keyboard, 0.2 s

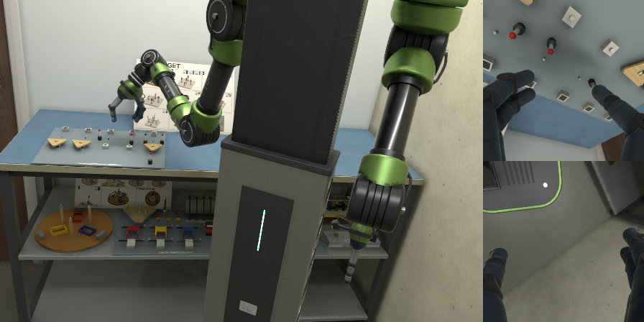R 429 751 1001, 7 98 19, 35 -21 91, 126, tips 0 -75 146, 12 74 147, -12 74 147. L -367 549 1452, -19 97 14, -78 -6 -62, 65, tips 0 42 145, 12 -41 146, -12 -40 147. Base. Camera 1509, 5 42 91, 99 -12 0

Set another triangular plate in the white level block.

L> a26 f4 s14 k4 e2 l6 x1
